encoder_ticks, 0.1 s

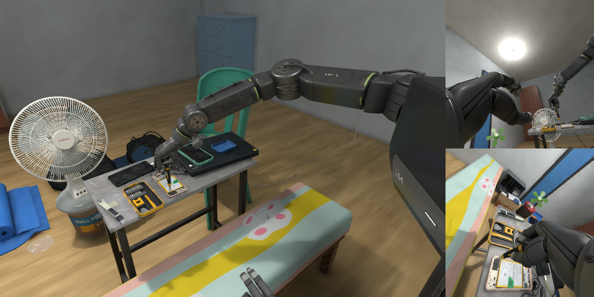R joints 90 40 -114 63 98 -31 1, 680 -275 103, 3 -3 -100, 93 36 1, 6, tips 13 30 104, 20 48 105, 6 49 105, -8 36 46, -19 35 42. L joints -8 42 -38 109 27 38 25, 399 82 110, 53 -82 -19, -42 -7 -90, 41, tips 12 -13 105, 20 -66 106, 5 -66 105, -8 -34 55, -18 -33 50. Torso joints 551. Camera 416 414 602, 11 -86 -50, -99 -12 0
3071,2503,755,2764,3164,1693,2060,6,13,30,104,20,48,105,6,49,105,-8,36,46,-19,35,42,1956,2527,1616,3287,2352,2482,2330,41,12,-13,105,20,-66,106,5,-66,105,-8,-34,55,-18,-33,50,551

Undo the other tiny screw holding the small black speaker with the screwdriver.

3114,2479,689,2848,2819,1614,2671,0,15,48,97,18,38,101,5,40,100,-8,35,47,-18,35,42,1957,2528,1614,3287,2354,2482,2329,41,12,-13,105,20,-66,106,5,-66,105,-8,-34,55,-18,-33,49,551
